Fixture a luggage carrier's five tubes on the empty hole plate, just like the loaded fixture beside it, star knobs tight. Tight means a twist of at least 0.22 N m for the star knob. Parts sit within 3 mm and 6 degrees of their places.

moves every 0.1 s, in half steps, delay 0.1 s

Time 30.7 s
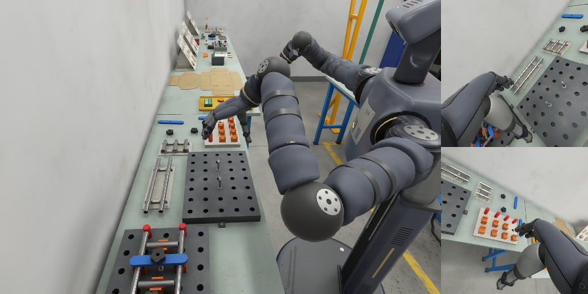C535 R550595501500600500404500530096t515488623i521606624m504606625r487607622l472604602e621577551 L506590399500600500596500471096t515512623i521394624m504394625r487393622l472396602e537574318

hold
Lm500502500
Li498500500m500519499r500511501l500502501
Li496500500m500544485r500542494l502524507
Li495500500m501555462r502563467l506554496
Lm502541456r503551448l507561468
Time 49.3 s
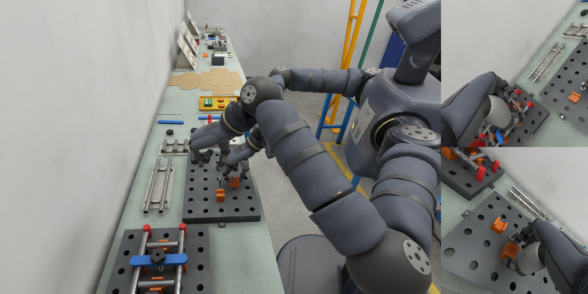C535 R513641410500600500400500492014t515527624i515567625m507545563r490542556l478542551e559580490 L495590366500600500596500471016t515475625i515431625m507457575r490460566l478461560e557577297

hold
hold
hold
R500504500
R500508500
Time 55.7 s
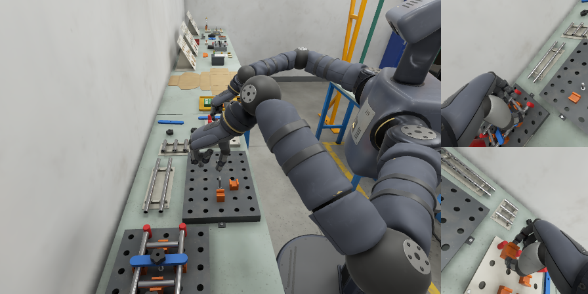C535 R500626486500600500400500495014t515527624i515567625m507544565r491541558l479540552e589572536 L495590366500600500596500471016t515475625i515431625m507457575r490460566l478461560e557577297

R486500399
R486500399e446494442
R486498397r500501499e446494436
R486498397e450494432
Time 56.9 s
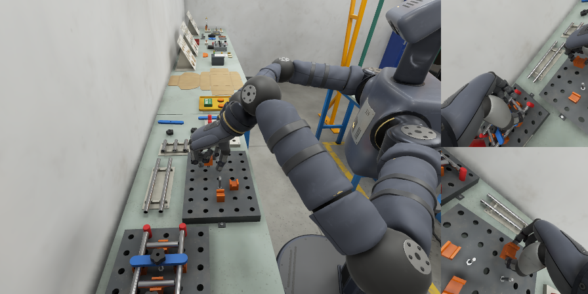C535 R490627419500600500400500494014t515527624i515567625m507545563r490542556l478541551e559573489 L495590366500600500596500471016t515475625i515431625m507457575r490460566l478461560e557577297

R494552456e496556456
R499552480e501548480
R500540496e500528492
Re500512498 Le502494498
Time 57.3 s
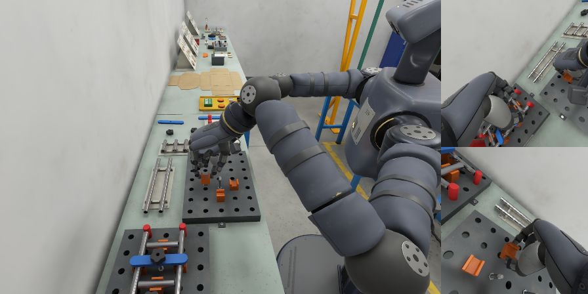C535 R488637408500600500400500494014t515527624i515567625m507545563r490542556l478541551e558583478 L494590366500600500596500471016t515475625i515431625m507457575r490460566l478461560e557577297

R500502500
hold
hold
R500500500
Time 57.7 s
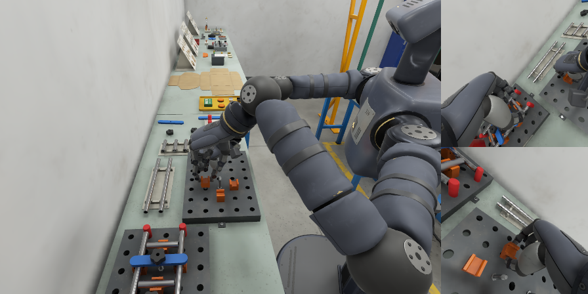C535 R488640408500600500400500494014t515527624i515567625m507545563r490542556l478541551e558585478 L495590366500600500596500471016t515475625i515431625m507457575r490460566l478461560e557576297

R500502500
R502504500
R502506500
R500510500
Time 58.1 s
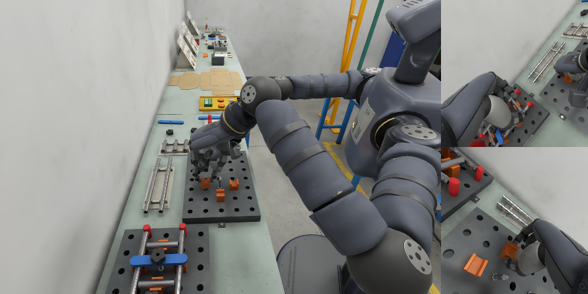C535 R488640408500600500400500494014t515527624i515567625m507545563r490542556l478541551e558585478 L495590366500600500596500471016t515475625i515431625m507457575r490460566l478461560e557576297

R500512500
R500508500
hold
hold
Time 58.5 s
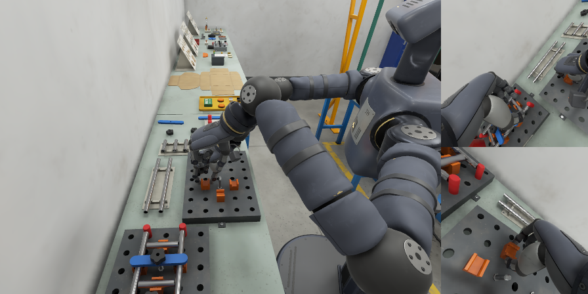C535 R488642408500600500400500494014t515527624i515567625m507545563r490542556l478541551e558587477 L494590366500600500596500471016t515475625i515431625m507457575r490460566l478461560e557576297

R502504500
R502508500
R500508502
R500508502t501511497i501490497
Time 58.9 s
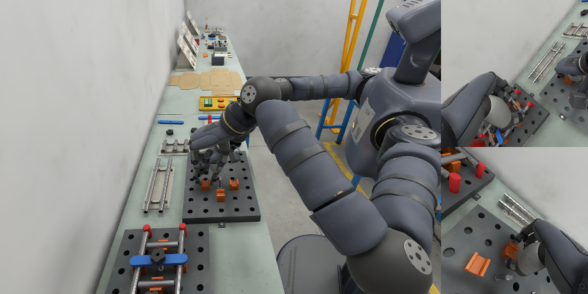C535 R488644408500600500400500494014t515527624i515567625m507545563r490542556l478541551e558587477 L495590366500600500596500471016t515475625i515431625m507457575r490460566l478461560e557576297

Rt500504499i500497499
Rt500499500i500501500
Rt500497500i500502500
Rt500497500i500502500
hold
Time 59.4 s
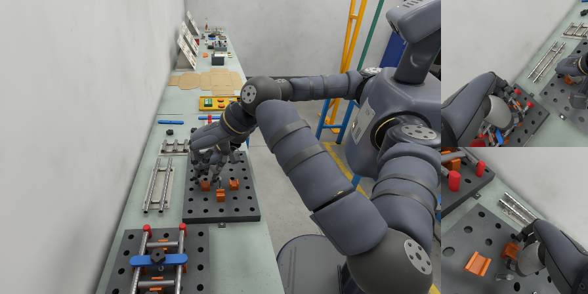C535 R488644408500600500400500494017t515525624i515569625m507545563r490542556l478541551e558588477 L495590366500600500596500471016t515475625i515431625m507457575r490460566l478461560e557576297

R500494500t500496500i500503500m500500501r500500501
R502468502t500496500i500503500m500499505r500498503l500499504
R504440510i500503500m500499506r500498506l500499503
R511434538m499500506r500499504l501498506
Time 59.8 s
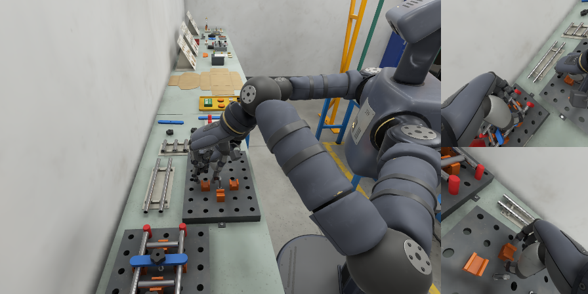C535 R489640409500600500400500494023t515521624i515572625m507544566r490541558l478541553e558586478 L494590366500600500596500471016t515475625i515431625m507457575r490460566l478461560e557576297

R519444571m499500506e509466574
R527466593m500500505r500500502l501499504e520474597
R530488603500498498500m500500502l500500502e528488601
R530500607m500500502r500500502
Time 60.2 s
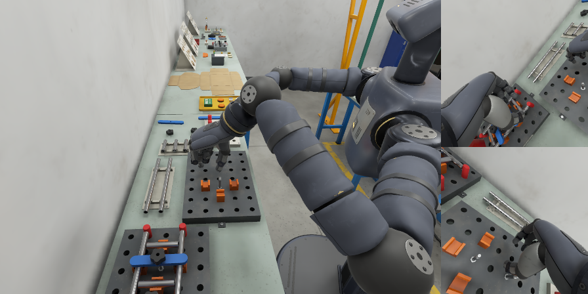C535 R493630424499600500400499494024t515520624i515574625m506543573r490540563l479539558e560580492 L495590366500600500596500471016t515475625i515431625m507457575r490460566l478461560e557576297

R530500605r500500502l500500501
R530500603r500500502
R530500603r500500502e551496582
R530500605e559494582
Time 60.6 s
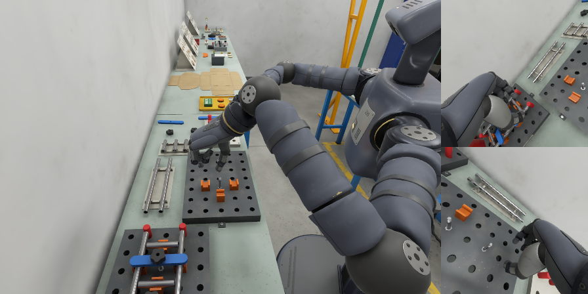C535 R499630447500600500400500493024t515520624i515574625m506543574r490540565l479539560e569580514 L494590366500600500596500471016t515475625i515431625m507457575r490460566l478461560e557577297

R530500605e563498576
R530502605e567502571
R528498603e572496567 Le500500502
R530502603e574498561
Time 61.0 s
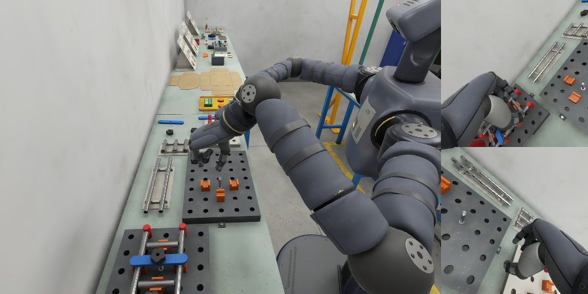C535 R506630470500600500400500493024t515520624i515574625m506543574r490540566l479539560e583580531 L494590366500600500596500471016t515475625i515431625m507457575r490460566l478461560e557576297

R530500603e576500555
R528500603e574500547
R528508601e573500541
R525526589
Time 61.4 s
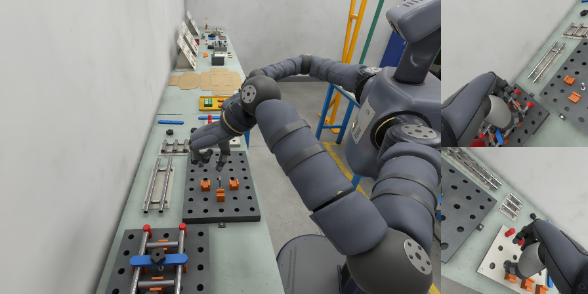C535 R512630493500600500400500493024t515520624i515574625m506543574r490540566l479539560e599580543 L495590366500600500596500471016t515475625i515431625m507457575r490460566l478461560e557576297

R521542573
R512552544
R505550518
R502530504
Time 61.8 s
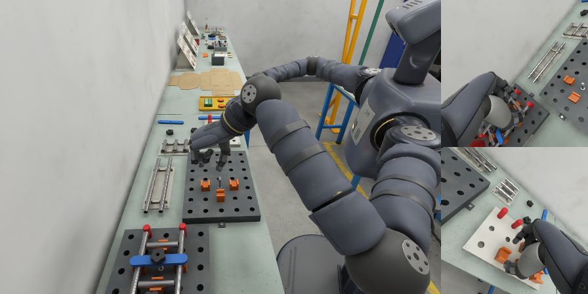C535 R516640506500600500400500493024t515520624i515574625m506543574r490540566l479539560e610583548 L495590366500600500596500471016t515475625i515431625m507457575r490460566l478461560e557577297

L500500498
hold
hold
R500514500
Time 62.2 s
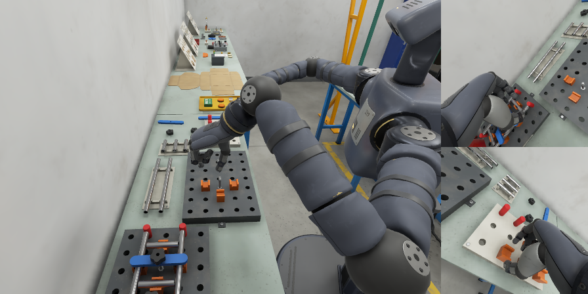C535 R516642506500600500400500493024t515520624i515574625m506543574r490540566l479539560e610584548 L495590366500600500596500471016t515475625i515431625m507457575r490460566l478461560e557577297

R498526500500502502500
R500526500t501504500i501495500
R500518500t500502500i500498500
R500510500t500505499i500495499
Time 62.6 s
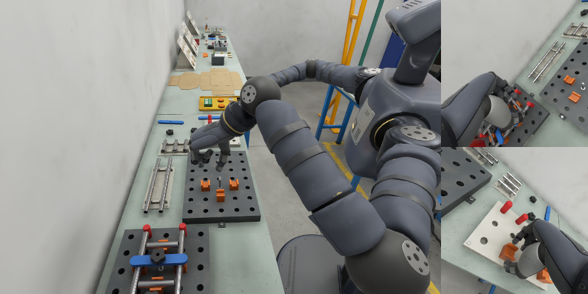C535 R516646506500600500400500494021t515522624i515572625m506543574r490540566l479539560e610586547 L495590366500600500596500471016t515475625i515431625m507457575r490460566l478461560e557577297

Rt500499500i500501500
Ri500501500
Rt500502501i500498501
Ri500496500
Rt500504500i500495500
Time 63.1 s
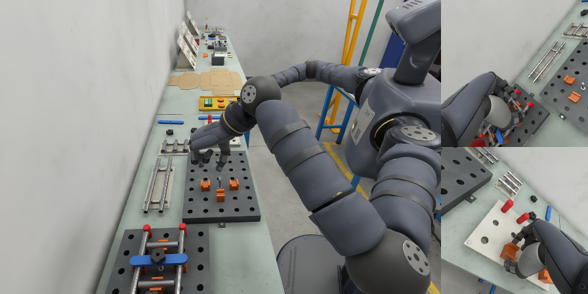C535 R516647506499600500400499494020t515522624i515571625m506543574r490540566l479539560e610587547 L495590366500600500596500471016t515475625i515431625m507457575r490460566l478461560e557577297

Rt500505500i500494500
Rt500501500i500499500
Rt500506499i500495499m500500499r500500499l500500499
Rt501511497i501490497m500500497r500500497l500500497
Rt501515496i502486496l501500497
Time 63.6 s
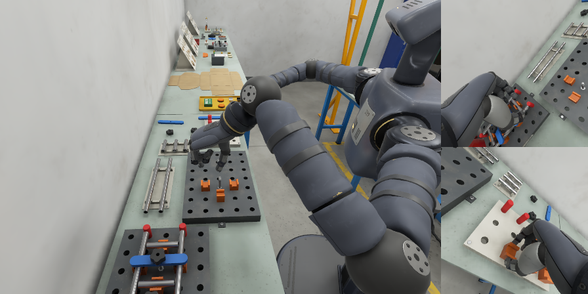C535 R516647506499600500400499494015t515526625i515568626m506543573r490540565l479539559e610587547 L495590366500600500596500471016t515475625i515431625m507457575r490460566l478461560e557577297

R500496500m500500497r500500497
R500474500t501515496i502485496m500500497r500500497l501501498
R500446498m500500497l501501498
R499422484500494500500m500500497r500500497l500500498e494466500
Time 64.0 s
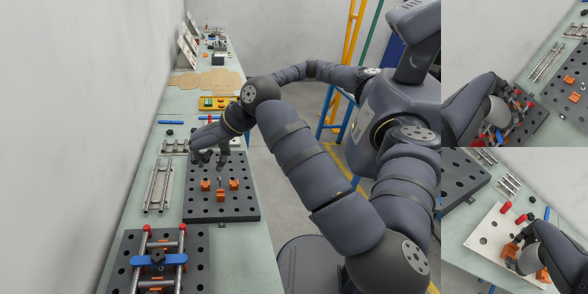C535 R516644506499600500400499494014t515527624i516567625m506544569r490540561l479540556e610586547 L494590366500600500596500471016t515475625i515431625m507457575r490460566l478461560e557577297

R495414470500486498500m500500497r500500497l500500498e486458497
R490430452500476500500
R488456438500466500500m500500497r500501498l500501498
R487478431500462498500
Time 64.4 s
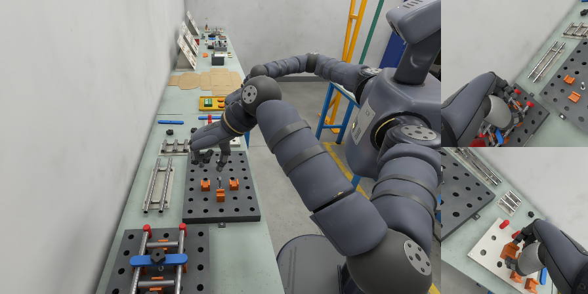C535 R515628498499600500402499480014t515527624i515567625m506544566r490540558l479540553e608579547 L495590366500600500596500471016t515475625i515431625m507457575r490460566l478461560e557577297

R486492433500462500500
R488498434498462500500m500501498r499501499l500501499
R488498434498464500500
R487498431500464500500
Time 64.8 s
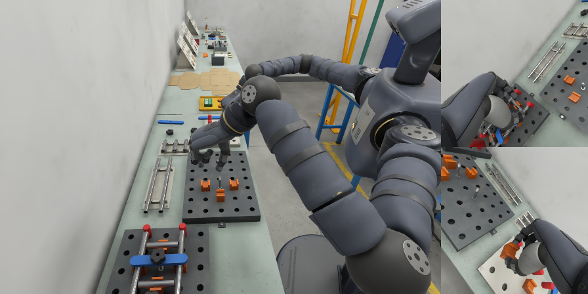C535 R512626484500600500412500453014t515527624i515567625m506544563r490541557l478541552e599579543 L495590366500600500596500471016t515475625i515431625m507457575r490460566l478461560e557577297

R487500431500462500500r500501499
R489500432500462500500e453502466
R488500434500464500500e457502466
R488498434500464500500e453506460
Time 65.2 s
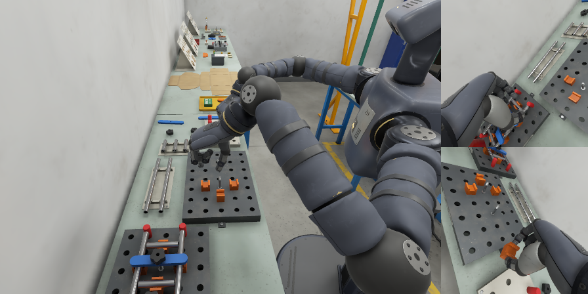C535 R509626469500600500428500430014t515527624i515567625m506545563r490542556l478541551e589580536 L494590366500600500596500471016t515475625i515431625m507457575r490460566l478461560e557577297

R489500432498462500500e455510458
R487500431498462502500
R486500433500464500500
R486498433500464500500
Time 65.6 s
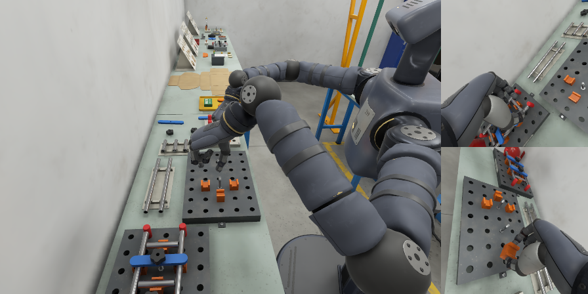C535 R506626454500600500451500413014t515527624i515567625m506545563r490542556l478541551e579582527 L495590366500600500596500471016t515475625i515431625m507457575r490460566l478461560e557577297

R489498432500462502500
R489500432500462500500
R489500432500464500500
R486504433500464500500e461498425
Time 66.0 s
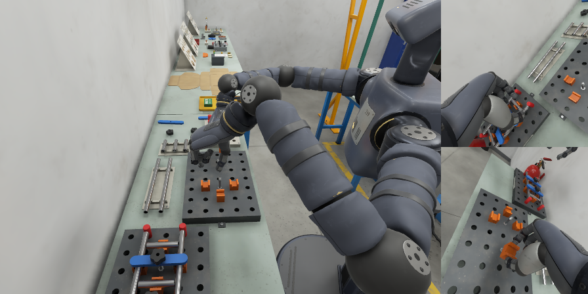C535 R503626439500600500478500403014t515527624i515567625m506545563r490542556l478541551e569584513 L495590366500600500596500471016t515475625i515431625m507457575r490460566l478461560e557577297

R486510433500464500500
R488528436500468502500
R490548442500476502500
R493554466500488500500
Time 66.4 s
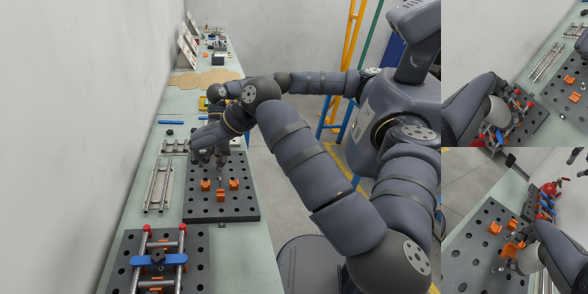C535 R501631424500600500503500400014t515527624i515567625m506545563r490542556l478541551e561586496 L495590366500600500596500471016t515475625i515431625m507457575r490460566l478461560e557577297

R498550488500496500500
R500530500
hold
hold
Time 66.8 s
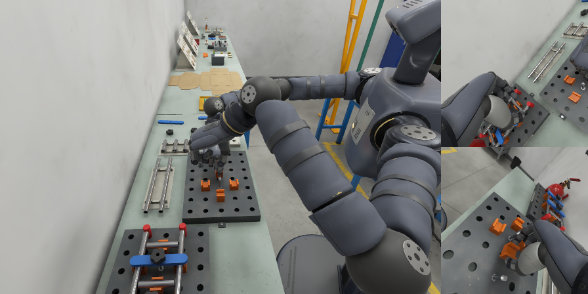C535 R500639421500600500506500400014t515527624i515567625m506545563r490542556l478541551e560591489 L495590366500600500596500471016t515475625i515431625m507457575r490460566l478461560e557577297

hold
R500500500
R500502502498500500500
R500504502
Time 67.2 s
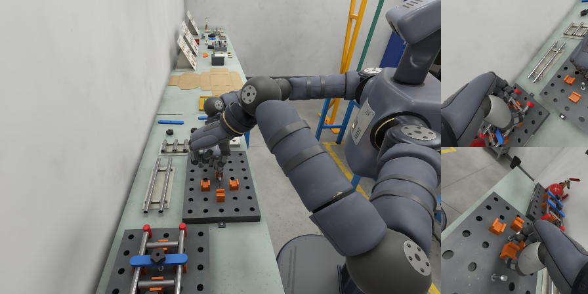C535 R500639421500600500506500400014t515527624i515567625m506545563r490542556l478541551e560591489 L495590366500600500596500471016t515475625i515431625m507457575r490460566l478461560e557577297

R500506500
R502510498
R502512500
R500508502
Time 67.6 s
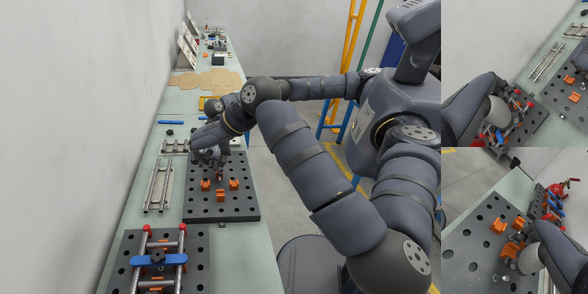C535 R500641421500600499506499400014t515527624i515567625m506545563r490542556l478541551e560592489 L495590366500600500596500471016t515475625i515431625m507457575r490460566l478461560e557577297

hold
R500500500500498500500
hold
R502498498
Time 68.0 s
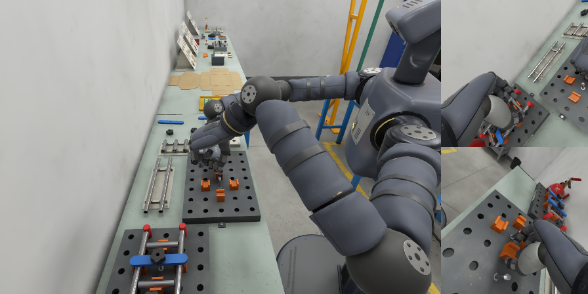C535 R500642422500600499507499400014t515527624i515567625m506545563r490542556l478541551e560593489 L495590366500600500596500471016t515475625i515431625m507457575r490460566l478461560e557577297

hold
hold
R500504500
R500508500
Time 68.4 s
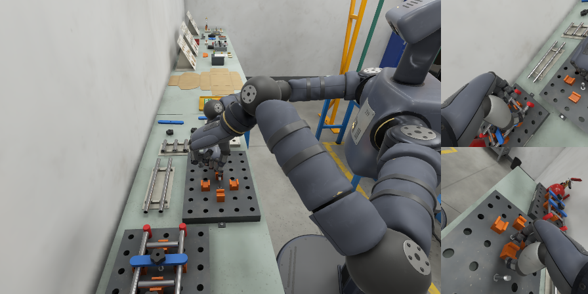C535 R500642421500600499507499400014t515527624i515567625m506545563r490542556l478541551e560593488 L495590366500600500596500471016t515475625i515431625m507457575r490460566l478461560e557577297

R500508500
R500508500t501511497i501489497
Rt500504499i500496499
Rt500499500i500501500
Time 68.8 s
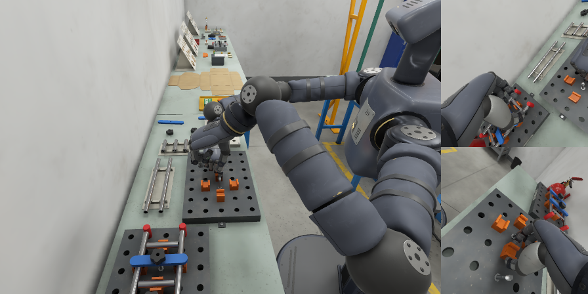C535 R500644421500600499507499400014t515527624i515567625m506545563r490542556l478541551e561594488 L495590366500600500596500471016t515475625i515431625m507457575r490460566l478461560e557577297

Rt500498500i500502500
Rt500497500i500503500
hold
hold
Rm500499504r500499502l500499502
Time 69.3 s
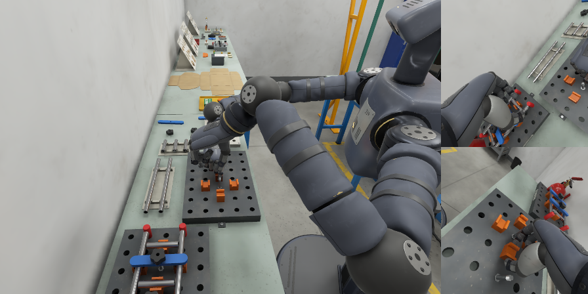C535 R500644421500600499507499400020t515523624i515570625m506545563r490542556l478541551e561594488 L495590366500600500596500471016t515475625i515431625m507457575r490460566l478461560e557577297

R502494502t500497500i500503500m500498507r500498506l501497503
R502470504m500498507l500498505e498476510
R500444508500502500500m500500506
R501436534500512500500m500501505r500500502l500499503
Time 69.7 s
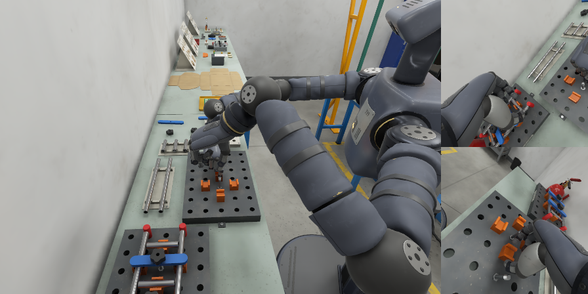C535 R500640422500600499507499400022t515521624i515573625m506542570r490540562l478539556e560592489 L494590366500600500596500471016t515475625i515431625m507457575r490460566l478461560e557577297

R502444560500524500500r500500502l501500502
R501466576500532500500r500500502l501500502
R501486578500534498500r500500502
R501496576500536498500r500500502l500500502
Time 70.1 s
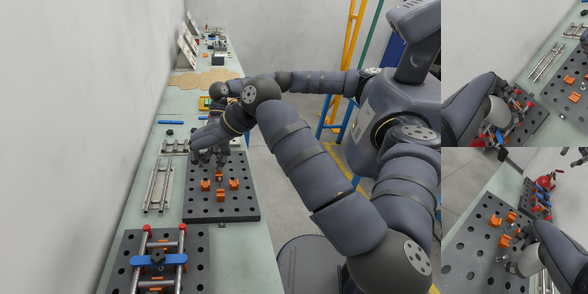C535 R500630435500600500488500401024t515520624i515574626m506543574r490540564l479539558e564587502 L495590366500600500596500471016t515475625i515431625m507457575r490460566l478461560e557577297

R501498574500536500500e537492569
R503500574500536500500e540492565
R503500576500536500500e540492560
R501502576500536500500e540494554
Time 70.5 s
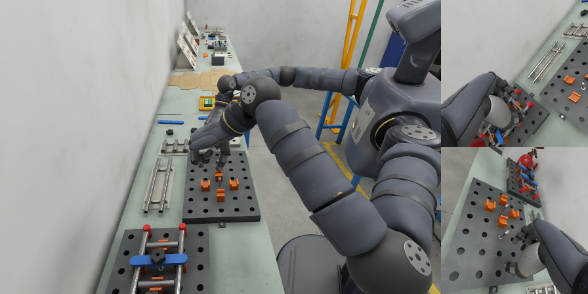C535 R501630451500600499462500408024t515520624i515574626m506543574r490540566l478539560e572585517 L495590366500600500596500471016t515475625i515431625m507457575r490460566l478461560e557577297

R501500576500536500500e540492550
R501500574500536500500e540492546
R501500574500536500500e539488541
R501498574500536500500
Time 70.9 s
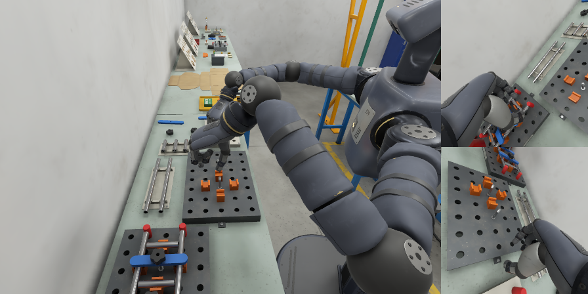C535 R501630468500600499438499422024t515520624i515574626m506543574r490540566l478539560e581584528 L495590366500600500596500471016t515475625i515431625m507457575r490460566l478461560e557576297

R501498576500536500500
R501500576502534500500
R501500576502534500500
R501500574500536500500
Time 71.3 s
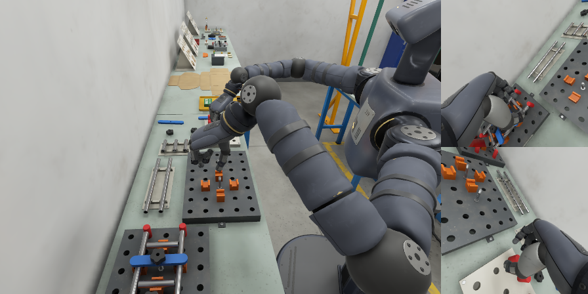C535 R501630484500600500419500441024t515520624i515574626m506543574r490540566l478539560e589582536 L495590366500600500596500471016t515475625i515431625m507457575r490460566l478461560e557577297

R501500574500536500500
R501500574500536498500e529488519
R501500576500536498500e527488517
R501502576502536500500e529490517
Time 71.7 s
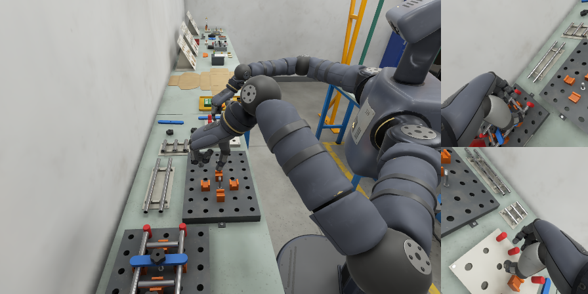C535 R501630501500600499406500466024t515520624i515574626m506543574r490540566l478539560e596581541 L495590366500600500596500471016t515475625i515431625m507457575r490460566l478461560e557577297

R503510574502536500500
R502526568500530500500
R502544562500524500500
R501552540502514500500
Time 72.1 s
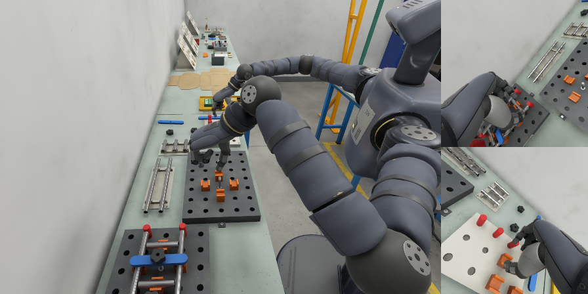C535 R501634516500600499401500489024t515520624i515574626m506543574r490540566l478539560e601580544 L495590366500600500596500471016t515475625i515431625m507457575r490460566l478461560e557577297

R501548518
R500528504
hold
hold
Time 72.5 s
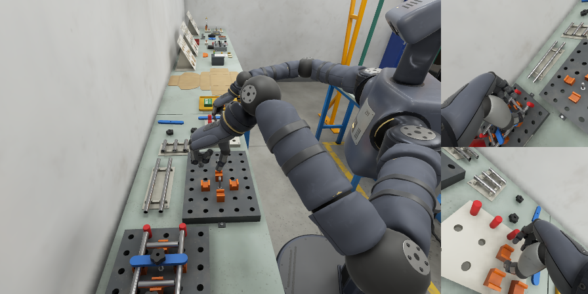C535 R501642521500600500400500493024t515520624i515574626m506543574r490540566l478539560e602584544 L495590366500600500596500471016t515475625i515431625m507457575r490460566l478461560e557577297

hold
R500514500500502500500
R500528500t500501500i500499500
R500528500t501505499i501494499m500500499r500500499l500500499
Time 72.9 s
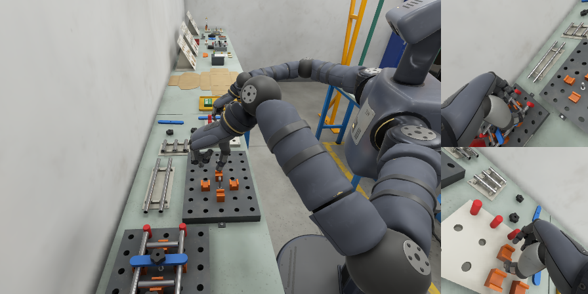C535 R501644520500600500400500494024t515520624i515574626m506543574r490540566l478539560e602584544 L495590366500600500596500471016t515475625i515431625m507457575r490460566l478461560e557577297

R500518500t501500500i500499500m500500501r500500501l501500500
Rt501500500
Rt500498500i500502500r500500501
Rt500503500i500496500
